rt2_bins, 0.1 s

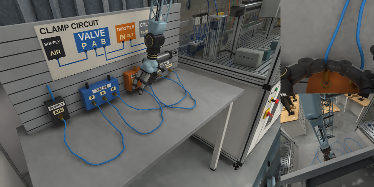R 604 -339 62, 16 4 -99, 16 99 7, 0, tips 0 -15 159, 30 94 177, 0 7 161, -30 94 177. Base. Camera 60 429 555, 54 -67 -51, -80 -59 -6

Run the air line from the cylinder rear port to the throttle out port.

0 129 128 129 128 128 129 255 128 129 127 128 128 128 128 126 127 128 128 128 128 128 128
